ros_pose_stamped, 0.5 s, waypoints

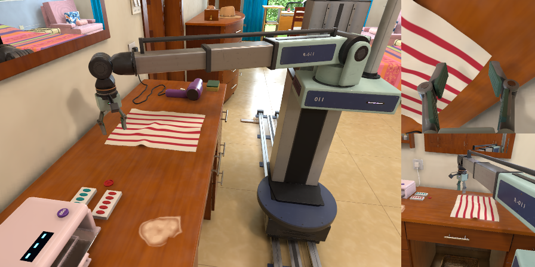R 394 -817 56, 0 0 -100, 66 -75 0, 60. Base. Camera 1110 -388 505, -85 -13 -52, -16 99 1
pose: {position: {x: 0.3941, y: -0.8167, z: 0.0558}, orientation: {x: 0.935, y: 0.354, z: 0.000, w: 0.001}}
gripper: {position: 0.0601}
base: {forward: 0.0000, left: 0.0000, turn_left: 0.000}

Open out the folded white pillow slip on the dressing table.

pose: {position: {x: 0.3941, y: -0.8167, z: 0.0131}, orientation: {x: 0.935, y: 0.354, z: 0.001, w: 0.001}}
gripper: {position: 0.0595}
base: {forward: -0.0002, left: 0.0000, turn_left: 0.000}
